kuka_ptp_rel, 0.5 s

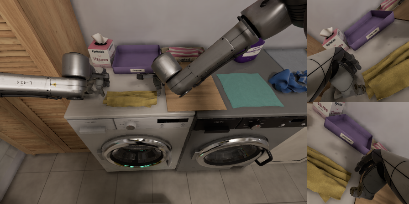R joints 108 35 -125 115 43 -53 127, 638 -21 62, 2 0 -100, 100 1 2, 44, tips 14 21 134, 25 81 135, 7 81 135, -11 82 131. L joints 72 68 -89 123 37 -62 90, 636 229 62, 1 0 -100, -100 0 -1, 43, tips 14 -21 134, 25 -80 135, 6 -81 135, -11 -81 132. Torso joints 701. Base. Head 0 49. Camera 134 2 547, 66 0 -76, 0 -100 0

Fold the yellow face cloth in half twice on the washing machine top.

R: PTP_REL {A1 1.15, A2 1.53, A3 -0.03, A4 -0.62, A5 2.60, A6 2.05, A7 -3.10}
L: PTP_REL {A1 2.09, A2 1.22, A3 -0.54, A4 -1.29, A5 3.36, A6 1.88, A7 -2.29}
L: GRIP(44.7)
SET_torso({t1 1.0})
